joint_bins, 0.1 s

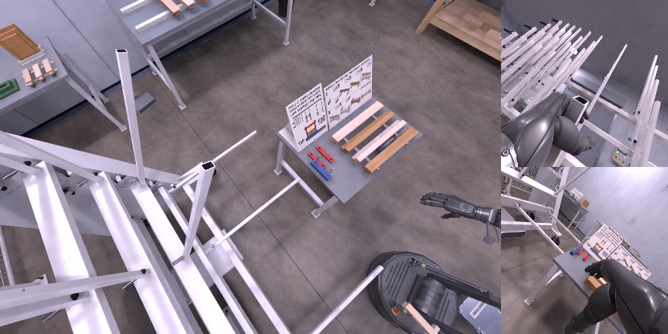R joints 8 19 -15 120 3 -74 23, 466 -201 242, 24 0 -97, 97 0 24, 96, tips 15 -12 123, 21 106 124, 4 106 125, -13 107 122, -28 104 102. L joints 28 48 59 122 0 -61 61, 212 696 786, 78 62 10, 55 -61 -57, 31, tips 13 -20 125, 21 -66 125, 4 -66 125, -12 -67 122, -28 -68 110. Torso joints 391. Base. Camera 991 415 1255, 27 -28 -92, -81 -59 -6

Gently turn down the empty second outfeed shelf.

128 128 128 128 128 128 128 255 128 128 128 128 128 128 128 128 128 128 128 128 128 128 128 129 127 127 129 126 128 129 33 128 127 128 128 128 128 128 128 128 128 128 128 128 128 128 128 128 128 128
